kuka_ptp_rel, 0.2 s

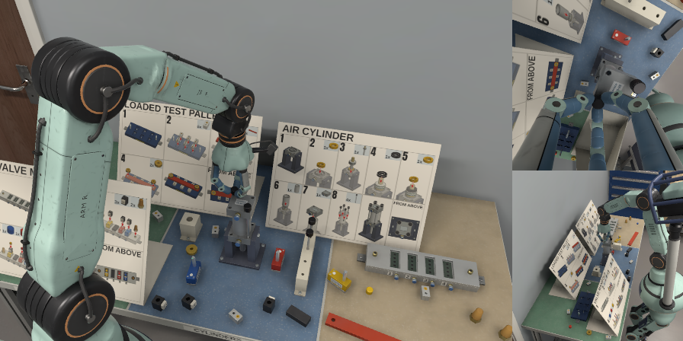R joints 24 11 110 4 53 162, 386 -172 220, -1 1 -100, -99 14 1, 13, tips 0 -14 146, 14 7 146, -12 6 146. Torso joints 283. Base. Camera -356 -417 979, 72 18 -67, 25 -97 0

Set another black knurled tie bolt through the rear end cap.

PTP_REL {A1 0.03, A2 0.06, A3 -0.08, A4 0.07, A5 0.05, A6 -6.14}
GRIP(14.9)
SET_thumb({thumb_x -0.5, thumb_y -7.7, thumb_z 2.6})
SET_index({index_x 8.2, index_y 5.6, index_z 3.1})
SET_middle({middle_x -8.1, middle_y 3.6, middle_z 2.7})
